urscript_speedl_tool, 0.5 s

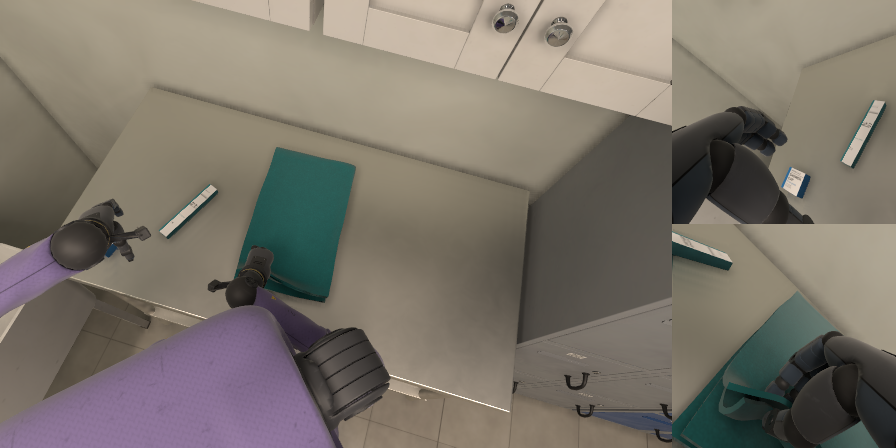R -133 1000 337, 2 99 11, 21 -11 97, 5, tips 17 25 106, 26 46 107, 7 46 107. L -376 756 313, 0 100 0, 49 0 -87, 83, tips 17 11 104, 26 -92 107, 7 -92 107. Camera 1034, 6 91 42, 100 -7 0

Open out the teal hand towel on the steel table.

speedl(in_tool([0.000, 0.009, -0.002, 0.00, 0.00, 0.00]), a=5) # right
rq_move(255) # right
set_thumb([0.008, 0.059, -0.026]) # right
set_index([0.000, -0.041, -0.024]) # right
set_middle([0.000, -0.025, -0.010]) # right
speedl(in_tool([0.000, 0.000, 0.000, 0.00, 0.00, 0.00]), a=5) # left
rq_move(0) # left
set_thumb([0.000, 0.000, 0.000]) # left
set_index([0.000, 0.000, 0.000]) # left
set_middle([0.000, 0.000, 0.000]) # left
